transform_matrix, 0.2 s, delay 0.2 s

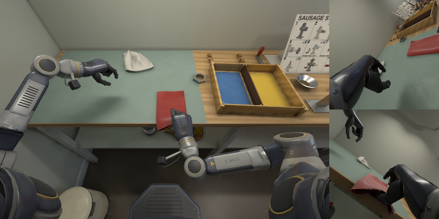R 427 -36 906, 74 15 -66, 64 13 75, 32, tips 15 14 125, 15 79 125, 6 43 74, -10 40 66, -22 39 60. L 578 240 989, 25 -25 -94, -62 70 -35, 16, tips 15 -25 124, 15 -69 125, 6 -44 74, -10 -40 66, -22 -39 60. Base. Head 0 55. Camera 105 1 1430, 57 0 -82, 0 -100 0
right matrix: -0.204 0.644 0.737 0.427 0.979 0.133 0.155 -0.036 0.001 0.753 -0.658 0.906; gripper: 0.032; thumb: 0.015 0.014 0.125; index: 0.015 0.079 0.125; middle: 0.006 0.043 0.074; ring: -0.010 0.040 0.066; little: -0.022 0.039 0.060
left matrix: -0.742 -0.623 0.247 0.578 -0.670 0.697 -0.254 0.240 -0.014 -0.354 -0.935 0.989; gripper: 0.016; thumb: 0.015 -0.025 0.124; index: 0.015 -0.069 0.125; middle: 0.006 -0.044 0.074; ring: -0.010 -0.040 0.066; little: -0.022 -0.039 0.060
base: 0.000 0.000 0.000
head: 0.000 0.958

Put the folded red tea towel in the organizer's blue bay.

right matrix: -0.205 0.643 0.738 0.426 0.979 0.134 0.154 -0.037 0.000 0.754 -0.657 0.904; gripper: 0.025; thumb: 0.015 0.020 0.124; index: 0.015 0.074 0.125; little: -0.021 0.039 0.059
left matrix: -0.742 -0.623 0.247 0.578 -0.670 0.697 -0.255 0.240 -0.013 -0.354 -0.935 0.989; thumb: 0.015 -0.024 0.124; index: 0.015 -0.068 0.125; middle: 0.006 -0.043 0.075; ring: -0.010 -0.040 0.067; little: -0.021 -0.039 0.059
